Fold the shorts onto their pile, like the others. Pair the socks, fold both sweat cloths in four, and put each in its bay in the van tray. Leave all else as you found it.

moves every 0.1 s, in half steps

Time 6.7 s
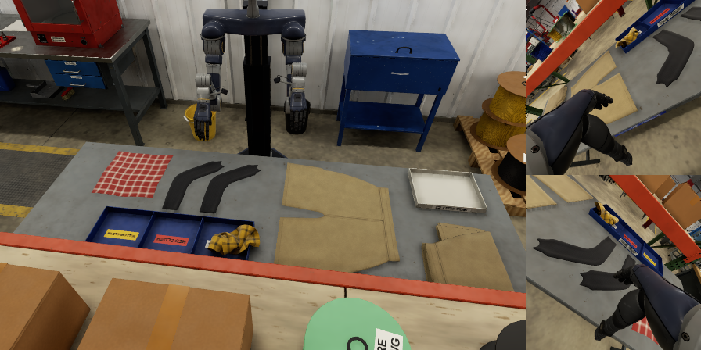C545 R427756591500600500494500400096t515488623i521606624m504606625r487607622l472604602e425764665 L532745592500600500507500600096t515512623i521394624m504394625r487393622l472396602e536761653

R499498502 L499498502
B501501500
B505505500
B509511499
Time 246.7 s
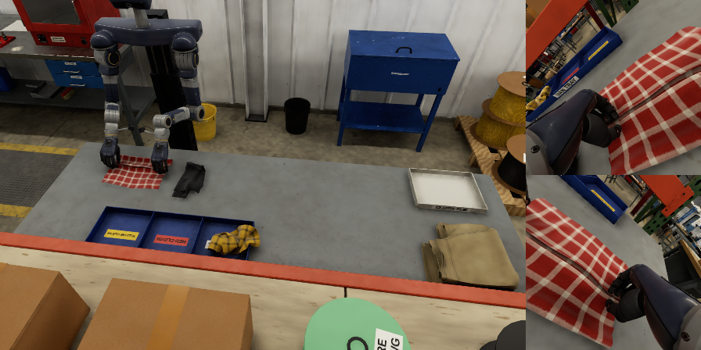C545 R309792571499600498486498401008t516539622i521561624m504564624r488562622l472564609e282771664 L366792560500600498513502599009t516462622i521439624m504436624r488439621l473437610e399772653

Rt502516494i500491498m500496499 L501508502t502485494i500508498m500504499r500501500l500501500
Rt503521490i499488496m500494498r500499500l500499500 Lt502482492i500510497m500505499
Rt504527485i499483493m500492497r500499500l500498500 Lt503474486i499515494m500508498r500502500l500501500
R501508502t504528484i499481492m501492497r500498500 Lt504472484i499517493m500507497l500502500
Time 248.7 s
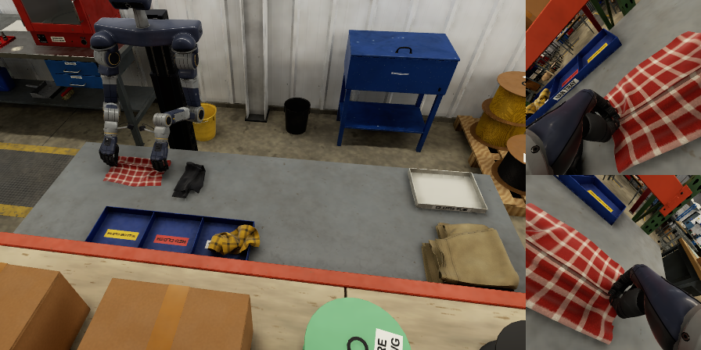C545 R309788570500600499484499401000t512548620i518559625m504559624r488555622l472557609e281770661 L367788559500600500517500599000t517453621i521442625m504447623r488448621l472446610e399771651

R496448491 L504448493498504499500r500501500
R498446487i502477490 L503446490t504468480i498524489
R497448482498500501500 L500446487496500499500
R497452480496498501500 L498448485494498500500
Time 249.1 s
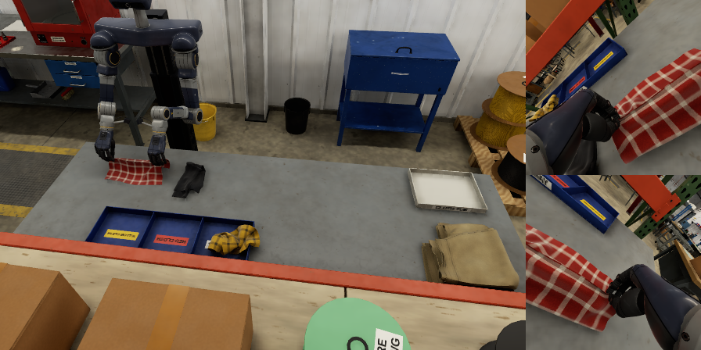C545 R309776566499600498482498402000t515549620i524559625m503557624r488554622l472556609e278767651 L367776557500600497518503598000t517453622i522443626m504447623r488449621l472447610e398770643

R498454479494498500500i497477490m502490496 L499452481493498502500
R497454476491498502500t505528482r500499500l500499500 L500456479493498502500
R497458474491498502500 L500460477492498500500
R498462470491498502500t506529482i499476489 L501464475492498500500
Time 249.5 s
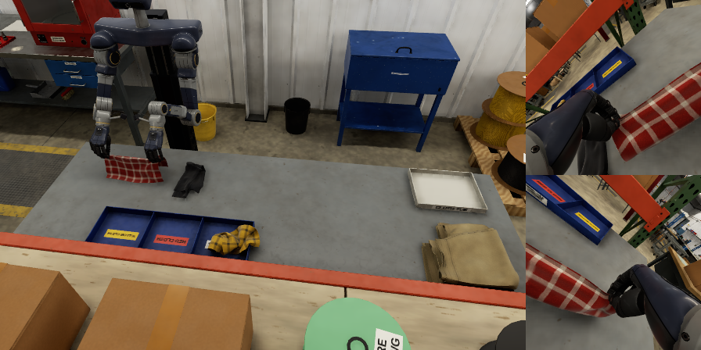C545 R308767560499600492484492402000t515549620i520559625m504557624r488553622l472555609e275763644 L366767551499600492516508598000t517453622i522442626m504447623r488449621l472447610e397768637

R497468468493498502500m501490495e487478467 L502468471493496502500
R495472465493498502500e486478469 L501470467493496502500
R495474461491496502500 L500474465492498500500
R496476457491496502500 L500478463492498500500
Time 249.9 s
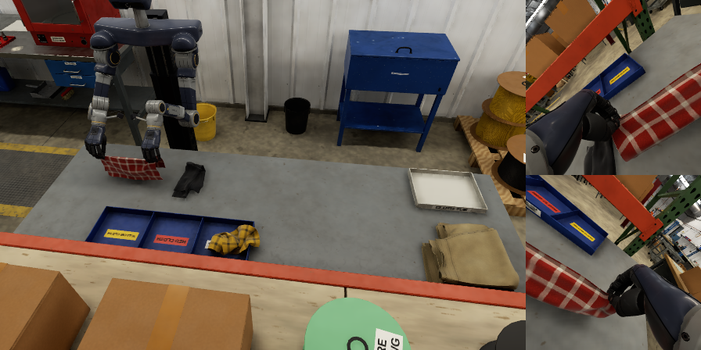C545 R307761551498599486486486402000t515549620i521559626m504557624r488553622l472555609e273758637 L366761543499599487514513598000t517453622i522442626m504447623r488449621l472447610e396765630

R496480457492498500500 L498482464491498502500
R495484461492498500500 L497484466491498502500
R495490467493498502500 L498488472494498500500
R497494476 L499494481496498501500
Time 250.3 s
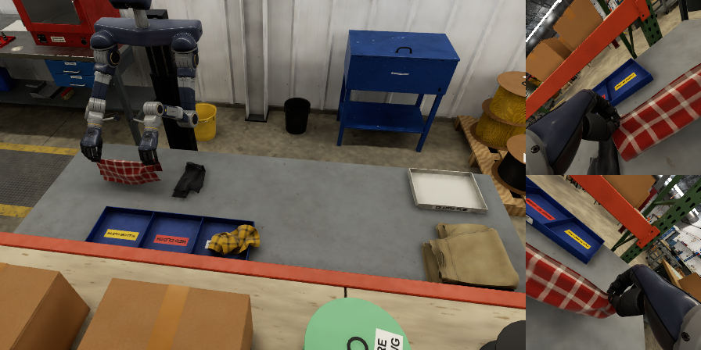C545 R307758543497598482488481403000t515549620i521559626m504557624r488553622l472555609e273755632 L365758536498598482513518598000t517453622i522442626m504447623r488449621l472447610e395762625

R498496487 L501496490
R499498498498500499500
L501498502498500499500
hold
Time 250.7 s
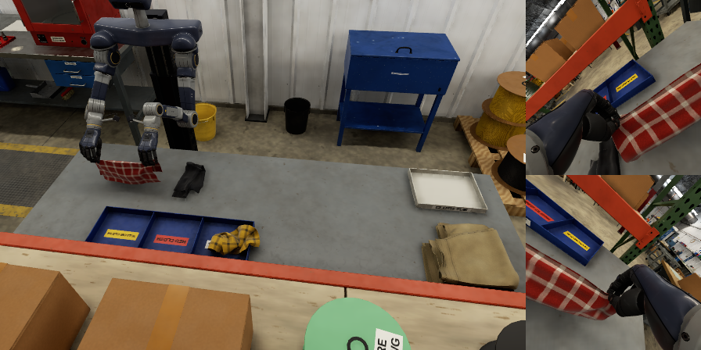C545 R307758541498598481488481403000t515549620i521559626m504557624r488553622l472555609e273754631 L365758535498598481512520597000t517453622i522442626m504447623r488449621l472447610e395762625

hold
hold
hold
hold
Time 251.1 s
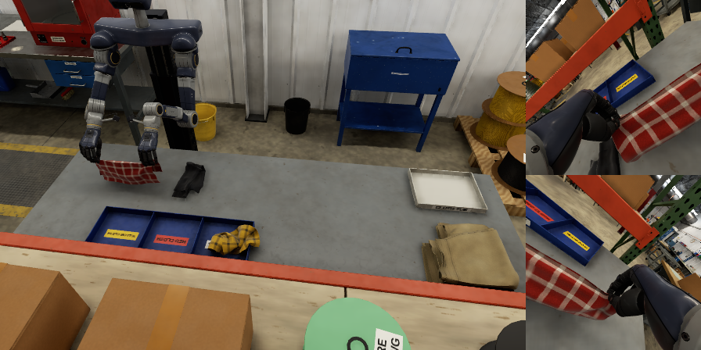C545 R307758541498598481488481403000t515549620i521559626m504557624r488553622l472555609e273754631 L365758534498598480512520597000t517453622i522442626m504447623r488449621l472447610e395762625

hold
R499510504498500501500 L501510504498500499500
R501522504493500502500 L503520505496500501500
R502530509491500502500 L504528509491500502500
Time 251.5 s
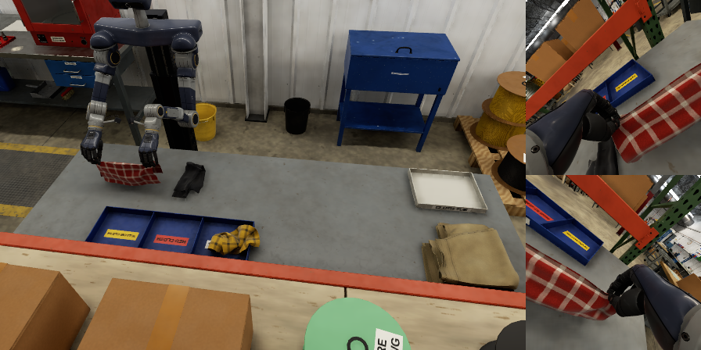C545 R307760541497598478488478403000t515549620i521559626m504557624r488553622l472555609e273756634 L365760535498598479512521597000t517453622i522442626m504447623r488449621l472447610e395763627

R502536513489498501500 L504532514489500501500
R503534518491498502500 L504534516491500502500
R505530520491500502500 L503530518491500502500
R503528524 L503526524494500500500
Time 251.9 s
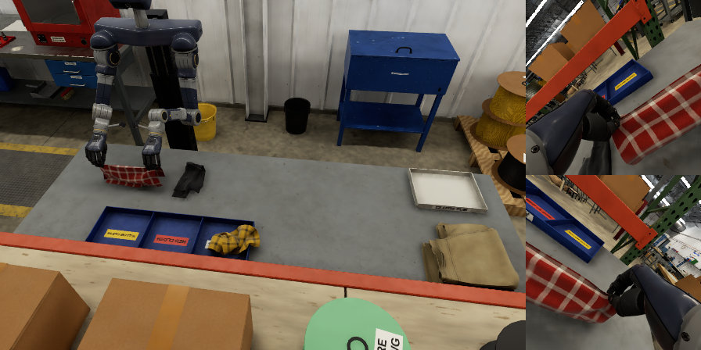C545 R308768545496596471489471405000t515549620i521559626m504557624r488553622l472555609e275762643 L366768538497596472512529595000t517453622i521442626m504447623r488449621l472447610e397768637

R502526528494500500500 L504524530494500500500
R503524534494500500500e509522548 L503524534494500500500
R503522538496500501500 L503524538496500501500
R503520538496500501500 L505522539496500501500
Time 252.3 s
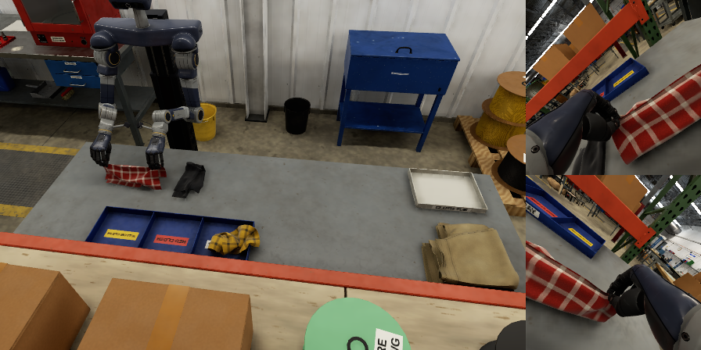C545 R308774552496594467489467406000t515549620i521559626m504557624r488553622l472555609e278767654 L367773546496595468512532594000t517453622i521442626m504447623r488449621l472447610e398771648

R505520539496500501500 L506522537496500501500
R505522535496500501500 L506522535496500501500
R503524532496500501500 L505522533494500500500
R503524534496500501500 L503522532494500500500
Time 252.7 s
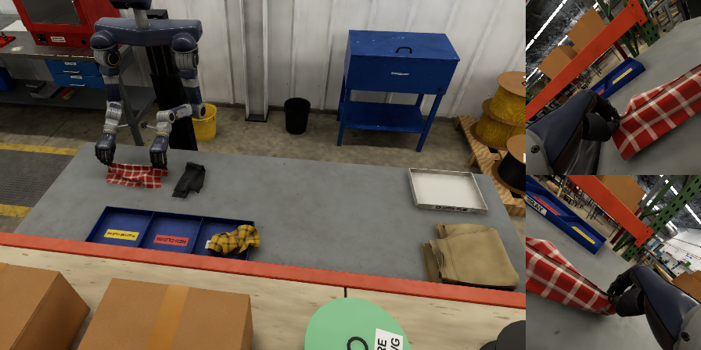C545 R309779560496593464489464407000t515549621i521559626m504557624r488553622l472555609e284771667 L368779553496593464511536592000t517453622i521442626m504447623r488449621l472447610e400772660

R503522534494500500500 L501522534496500501500
R503522534495500503500 L501522534496500501500
R503522534495500503500 L503524534496500501500
R503520534496500501500 L505522535496500501500
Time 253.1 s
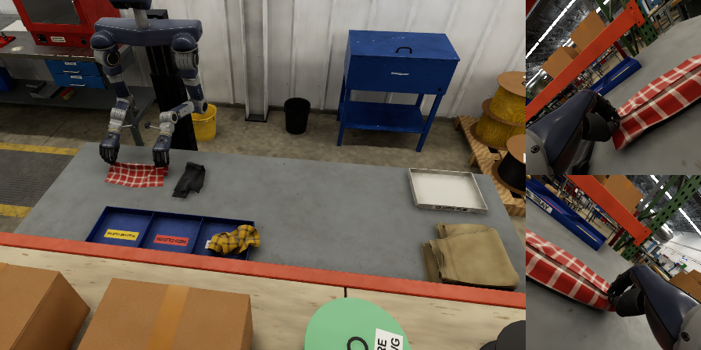C545 R310784567495592460489460409000t515549621i521559626m505557624r488553622l472555609e295772681 L368784560495592461511539591000t517453622i521442626m504447623r488449621l472447610e401772672

R503520534496500501500 L505520535496500501500
R503520534496500501500 L504520537496500501500
R503520534496500501500 L504520537496500499500
R503516532 L503516532496500499500
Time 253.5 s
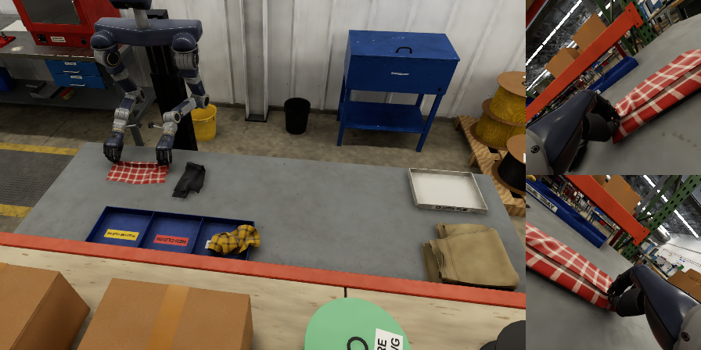C545 R311788574494590458489457410000t515549621i521559626m505557624r488553622l472555609e306769694 L369788568495591458511542590000t517453622i521442626m504447623r488449621l472447610e403770683

R502514530498500499500 L503514526
R500512523498500499500 L503510520498500501500
R499508516 L502506515
L502504509
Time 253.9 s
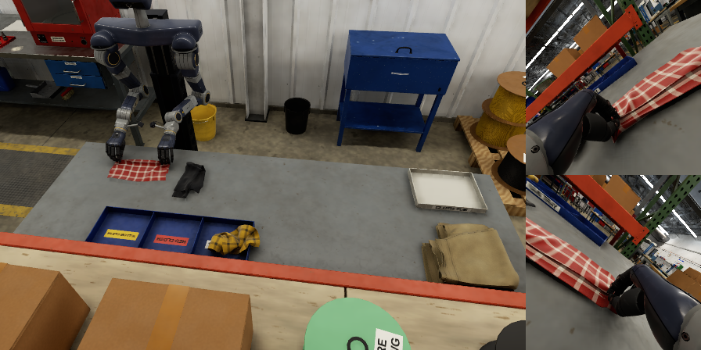C545 R311790578495590457489456411000t515549621i521559626m505557624r488553622l472555609e310766701 L369790571495590457511544589000t517453622i521442626m504447623r488449621l472447610e403768689

R499500504
R499500502
hold
Rm500490495 L501498502t504469480
R500494500502500501500t503518490i499483493m500494497r500503500l500503500e504502495 L502494501504500499500t502479488i498517492m501502498r500496500l500496500
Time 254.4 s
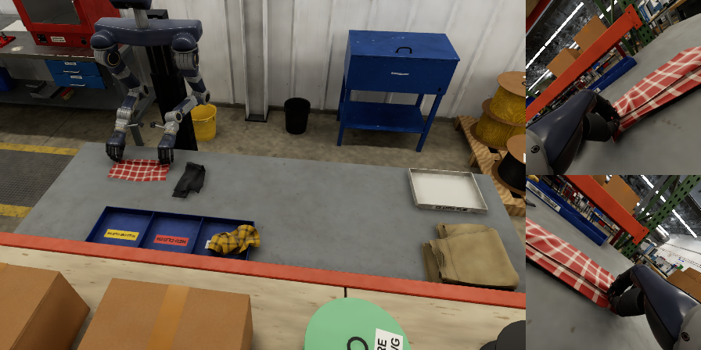C545 R311790578495590457489457410000t515549621i521559626m504557624r488553622l472555609e311766701 L369790571495590457511543590000t517453622i521442626m504447623r488449621l472447610e403768689

R501488498507500498500t501500499i499493497m500499499r500506500l500506500 L501490498509498498500t500497498i499507497m500498501r500494500l500495500
R499474496516500496500t500478504i500509500m500511501r500511500l499513500 L499476496515498498500t498519502i500491499m500486502r500489500l500487500
R500462494521500498500t500469504i499517500m500516501r500515500l500515500 L498462493521500498500t498530503i501483500m500483502r500480500l500483500
R498464487521500498500t500469503i500519500m500517501 L496464486522502496500t499532502i501480500m500481501
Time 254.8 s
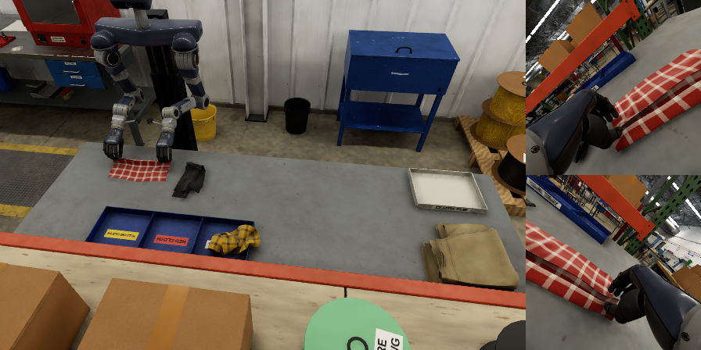C545 R311784577496595468488468406029t515526625i521570626m504569625r488566622l472569609e305769693 L369784570496595469511531594027t515474624i521430625m504433625r488432622l472431610e403770681

R498472479521500498500t500486500i500509500m500509500r500511500l501510500 L494470477520502495500t500515501i500490500m500489500l501490500
R497478466520500497500t500497500m500503500 L494476469520500497500t500503500m500495500l501494500
R496482457518500497500t500502500 L495480461517500499500t500497500i500502500
R496486455515500498500i500499500m500499500 L496486457515500498500
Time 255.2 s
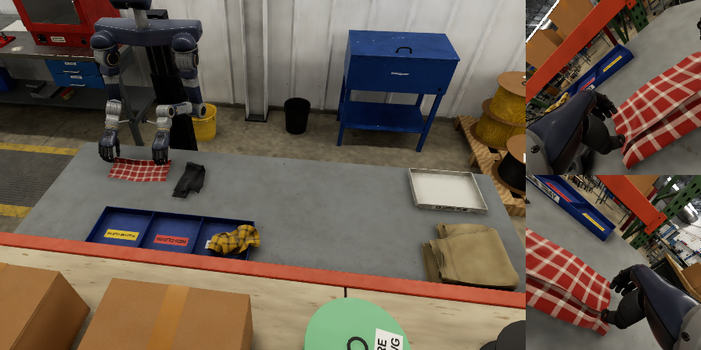C545 R310780569498598482488482402042t515518624i521575625m504575625r488574622l473577609e285772669 L368780563498599483512517598041t515482624i521425625m504425625r488426621l473424610e400772662

R498490458513500498500 L497492460513500498500
R497496460513500498500 L499496462511500499500m500501500
R495502461511500499500 L498502464511500499500
R494506463509500498500 L498508464511500499500
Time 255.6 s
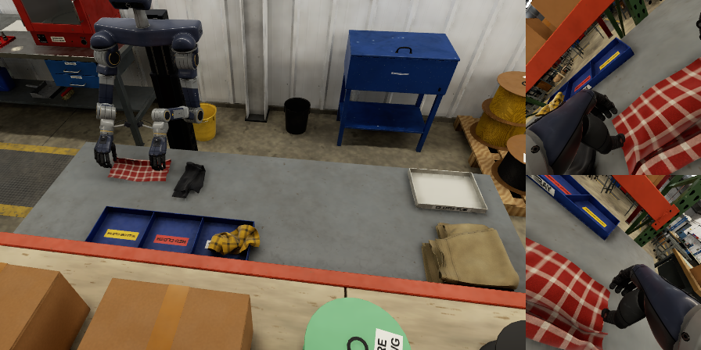C545 R309780561499600491488491401041t515519624i521575625m504574625r488575622l473577609e276766652 L368780555500600491512509599040t515481624i521426625m504426625r488425621l473424610e398771647

R496510463509500498500 L498514464508500500500
R495514467506500500500e485480464 L497516468506500500500
R495518474504500499500 L496516472504500499500
R495516480502500499500 L497512480502500499500
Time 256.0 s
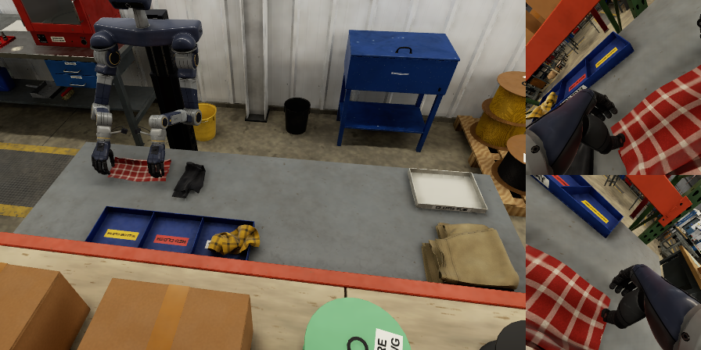C545 R308784553499600498487497401041t515519624i521575625m504574625r488575622l473577609e273762644 L367784547500600498512502599040t515481624i521426625m504426625r488425621l473424610e397768639

R498510485 L500508487502500501500
R500504494500500500500 L500504494
hold
hold
hold
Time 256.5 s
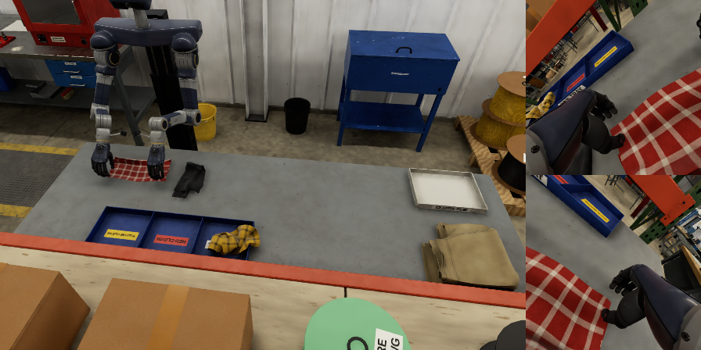C545 R308785551500600498488498401041t515519624i521575625m504574625r488575622l473577609e273762642 L367785546500600499512501599040t515481624i521426625m504426625r488425621l473424610e397768638

R503502505t500503500i500499500m500499500r500499500l500499500 L501502504t500498500r500501500l500501500
R505506506t500509499i500496500m500498500r500497500l500497500 L503506505500498500500t500492499i500503500m500502500r500503500l500503500
R506508508t500504500i500498500m500499500 L504510507t500498500i500501500m500501500
R507512510t500511498i500494499m500496499r500497500l500497500 L504512507498498499500t501489498i499506499m500503499r500503500l500503500
